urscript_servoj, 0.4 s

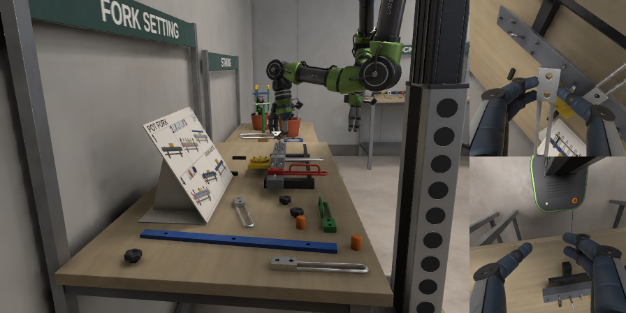R joints -78 -49 128 -12 -112 -11, 119 -199 132, 10 10 -99, 0 100 10, 45, tips 0 -32 146, 12 30 147, -12 31 146. L joints -28 -1 100 -7 -111 -34, 426 11 148, 20 -40 -90, -45 77 -44, 24, tips 0 20 144, 12 -21 146, -12 -21 145. Torso joints 836. Base. Camera 368 1350 396, 16 -96 -24, -99 -16 -4
servoj([-1.3584, -0.8494, 2.2312, -0.2151, -1.9509, -0.1973]) # right
rq_move(163) # right
set_thumb([0.000, -0.032, 0.146]) # right
set_index([0.012, 0.030, 0.147]) # right
set_middle([-0.012, 0.031, 0.146]) # right
servoj([-0.4846, -0.0179, 1.7478, -0.1150, -1.9396, -0.5999]) # left
rq_move(206) # left
set_thumb([0.000, 0.020, 0.144]) # left
set_index([0.012, -0.021, 0.146]) # left
set_middle([-0.012, -0.021, 0.145]) # left
set_torso([0.836])
set_base([0.000, 0.000, 0.0000])

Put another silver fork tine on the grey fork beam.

rq_move(162) # right
set_index([0.012, 0.031, 0.147]) # right
set_middle([-0.012, 0.030, 0.146]) # right
servoj([-0.5425, -0.0156, 1.7248, 0.1083, -1.9359, 0.0994]) # left
rq_move(237) # left
set_thumb([0.000, 0.001, 0.136]) # left
set_index([0.012, -0.002, 0.139]) # left
set_middle([-0.012, -0.003, 0.139]) # left
set_base([0.000, 0.000, -0.0001])
